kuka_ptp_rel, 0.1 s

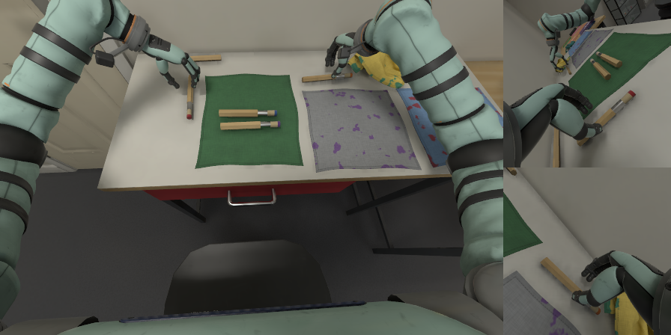R joints 58 53 -23 97 75 -95 60, 640 -260 888, 6 1 -100, 99 9 6, 29, tips 13 18 105, 18 60 105, 3 60 105. L joints 71 46 -31 79 127 -101 -17, 589 140 895, 0 -7 -100, -5 100 -7, 30, tips 13 -18 104, 18 -60 105, 3 -60 105. Torso joints 155. Base. Head -3 52. Camera 191 -5 1242, 41 -4 -91, -6 -100 1

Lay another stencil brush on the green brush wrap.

R: PTP_REL {A1 0.01, A2 -0.01, A3 0.01, A4 -0.12, A5 -0.01, A6 0.08, A7 -0.11}
R: GRIP(29.5)
L: GRIP(29.9)
